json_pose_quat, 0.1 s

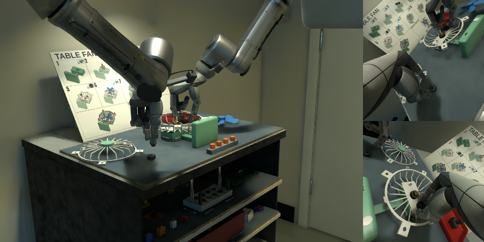R 631 -60 62, 0 0 -100, 68 73 0, 10, tips 15 31 134, 17 67 135, 7 47 80, -11 43 71. L 519 146 68, 0 0 -100, -95 30 0, 19, tips 14 -26 134, 16 -75 135, 7 -46 80, -11 -44 71. Camera -245 675 346, 75 -62 -25, -64 -77 -2
{"right": {"position": [0.631, -0.060, 0.062], "rotation": [0.001, -0.368, -0.930, -0.002], "gripper": 0.010, "thumb": [0.015, 0.031, 0.134], "index": [0.017, 0.067, 0.135], "middle": [0.007, 0.047, 0.080], "ring": [-0.011, 0.043, 0.071]}, "left": {"position": [0.519, 0.146, 0.068], "rotation": [0.001, 0.593, -0.805, 0.001], "gripper": 0.019, "thumb": [0.014, -0.026, 0.134], "index": [0.016, -0.075, 0.135], "middle": [0.007, -0.046, 0.080], "ring": [-0.011, -0.044, 0.071]}}

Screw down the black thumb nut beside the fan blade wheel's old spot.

{"right": {"position": [0.632, -0.060, 0.062], "rotation": [0.001, -0.433, -0.901, -0.001], "gripper": 0.008, "thumb": [0.015, 0.032, 0.133], "index": [0.017, 0.063, 0.135]}, "left": {"thumb": [0.014, -0.025, 0.134], "middle": [0.007, -0.047, 0.080]}}
